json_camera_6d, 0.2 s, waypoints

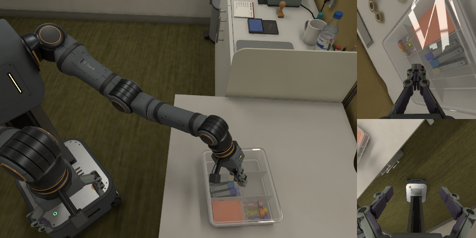R -219 191 601, 0 61 79, -76 52 -40, 106. L 198 192 882, 46 71 53, -76 0 65, 0. Camera 900, 0 -61 -79
{"right": {"position": [-0.219, 0.191, 0.601], "rotation": [0.650, 0.602, -0.464, -0.760, 0.516, -0.396], "gripper": 0.106}, "left": {"position": [0.198, 0.192, 0.882], "rotation": [-0.458, 0.705, -0.542, -0.761, 0.003, 0.649], "gripper": 0.000}}

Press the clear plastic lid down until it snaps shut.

{"right": {"position": [-0.219, 0.191, 0.601], "rotation": [0.650, 0.602, -0.464, -0.760, 0.516, -0.396], "gripper": 0.106}, "left": {"position": [0.197, 0.192, 0.882], "rotation": [-0.458, 0.705, -0.542, -0.761, 0.004, 0.649], "gripper": 0.000}}
